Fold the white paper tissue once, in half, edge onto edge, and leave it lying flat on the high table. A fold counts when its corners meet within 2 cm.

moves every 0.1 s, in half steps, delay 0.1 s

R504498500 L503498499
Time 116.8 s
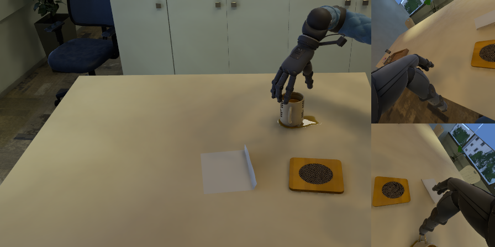C533 R567681563500600500420500440096t517487622i529606624m506607625r482607621e617657646 L622688484500600500580500560096t517513622i529394623m506393625r482393621e679666435

Rm500498500
Rm500481499r501490501
Rm500456486r504458495
Ri500499500m500444464r505437468
Rm500457457r504447448
Rm500480468r501475453
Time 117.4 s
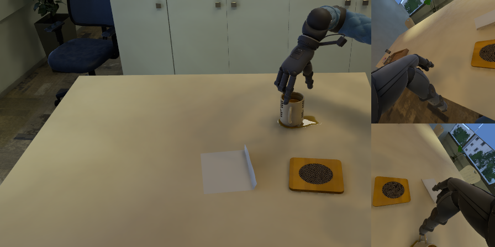C533 R567681563500600500420500440073t517487622i529605624m506549593r487545593e617657646 L622688484500600500580500560096t517513622i529394623m506393625r482393621e679666435

Rr500495475
Rm500498493r500500492
Rm500500495r500500497
R502498501
R498500499498504499500
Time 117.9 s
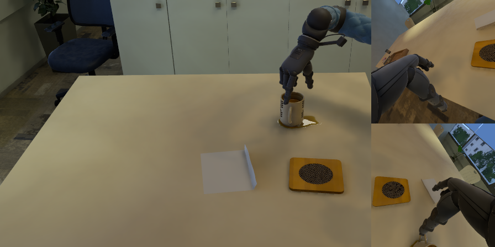C533 R567681563500600500420500440071t517487622i529605624m506544575r487540567e617657646 L622688484500600500580500560096t517513622i529394623m506393625r482393621e679666435

R492508498495510497500
R483516498492516494500
R475522496491522491500
R468530492489526490500e475540482
R464536488488530489500e475534480
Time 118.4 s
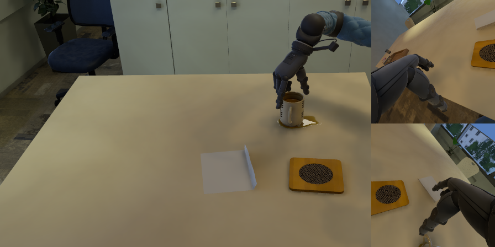C533 R561686562507599492411502454071t517487622i529605624m506544575r487540567e614663643 L622688484500600500580500560096t517513622i529394624m506393625r482393621e679666435

R460540481488532489500e471528473
R458544476489534490500e469530468
R456548472491536491500e469530465 L504496500
R458552469493536492500e467524460
R458548464494536494500e465520454
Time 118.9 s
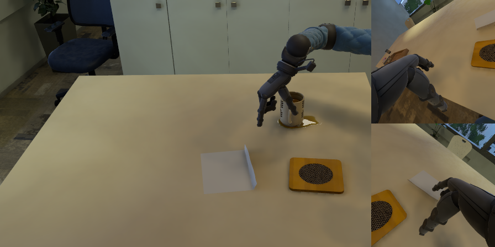C533 R549700554513597479402510485071t517487622i529605624m506544575r487540567e606670635 L623688484500600500580500560096t517513622i529394623m506393625r482393621e679666435

R459544462495536497500e466516453
R461538463497532501500e466512448
R464532465500530504500e471504453
R468526467501528507500e472500451
R470518471501524507500e477496458
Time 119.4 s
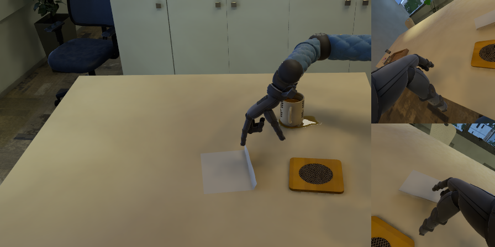C533 R537711544505597475402509515071t517487622i529605624m506544575r487540567e598672622 L623688484500600500580500560096t517513622i529394624m506393625r482393621e679666435

R474510477501520507500e481496463
R478504482502516510500e484496467
R484502487503512508500e487496473
R491500491502508505500e491496482
R498498495500504504500
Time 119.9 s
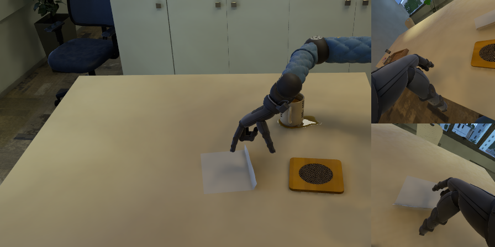C533 R530713539495597476404503529071t517487622i529605624m506544575r487540567e594671615 L623688484500600500580500560096t517513622i529394623m506393625r482393621e679666435

R501496498
R502496501
hold
hold
hold
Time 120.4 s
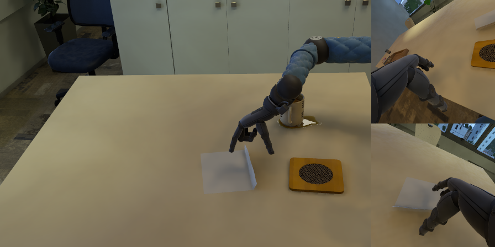C533 R530713539494597476404502529071t517487622i529605624m506544575r487540567e594671614 L623688484500600500580500560096t517513622i529394623m506393625r482393621e679666435

hold
R506494501
hold
R505494498
hold
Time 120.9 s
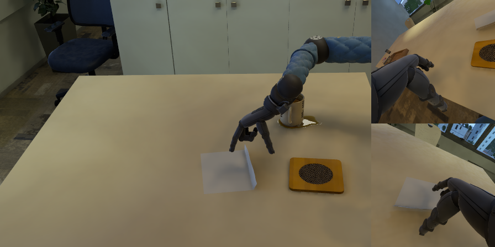C533 R530713539494597476404502529071t517487622i529605624m506544575r487540567e594671615 L623688484500600500580500560096t517513622i529394623m506393625r482393621e679666435

hold
hold
hold
hold
hold
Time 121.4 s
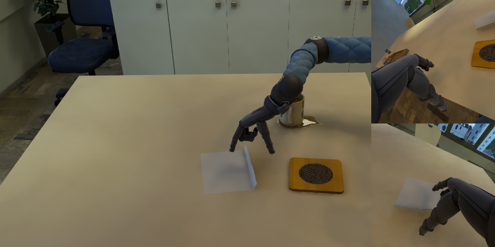C533 R530713539494597476404502529071t517487622i529605624m506544575r487540567e594671615 L623688484500600500580500560096t517513622i529394623m506393625r482393621e679666435

hold
hold
R502502501t500504501i499491501
R500506500t500510502i499485502
R501508498t500511501i499484501
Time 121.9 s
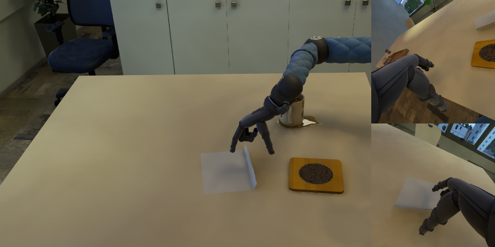C533 R530714539494597476404502529063t517491623i528597625m506544575r487540567e594671615 L623688484500600500580500560096t517513622i529394624m506393625r482393621e679666435

R500510496t500512500i499487500
R499510497t500512500i499489500
R501508498t500513500i499488500
R501508498t500514500i499488500
R501510498t500512500i499488500
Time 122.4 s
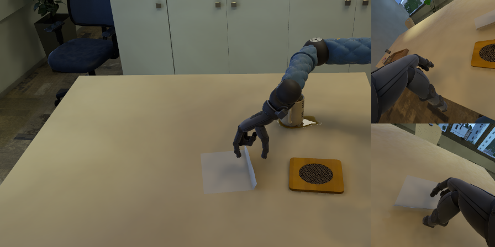C533 R529717539494597476404502529033t517510624i526577625m506544575r487540567e594672614 L623688484500600500580500560096t517513622i529394623m506393625r482393621e679666435

R501516498t500510500i499489500
R501520498t500508500i500495500
R503524499t500508500i500494500
R504526500t500509500i500494500
R504520500t500510500
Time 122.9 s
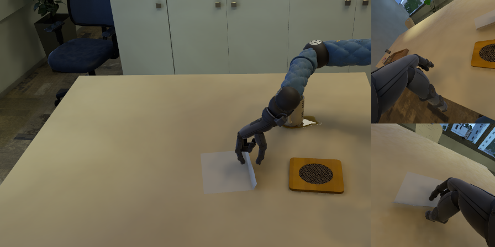C533 R529724538494597476404502529014t517524624i525565625m506544575r487540567e594674613 L623688484500600500580500560096t517513622i529394623m506393625r482393621e679666435

R503510499t500501500
R503502499t500502499i499494498m500500498r500500498
Rt500502500i500498500m500499500r500499500
Ri500498499r500500499
Rt500503500i500498500m500500498r500500499
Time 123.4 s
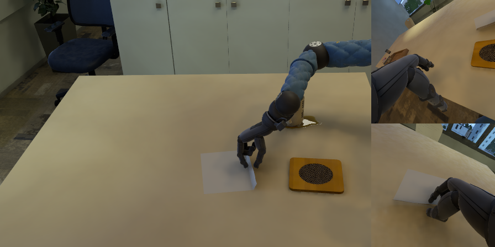C533 R529726538494597476404502529005t517530623i525559625m506543575r487540566e594675613 L623688484500600500580500560096t517513622i529394623m506393625r482393621e679666435

Rt500503500i500497500m500501500r500501501
Rt500505500r500500501
Ri500497500m500500502
Rt500504500i500496500
Rt500504500
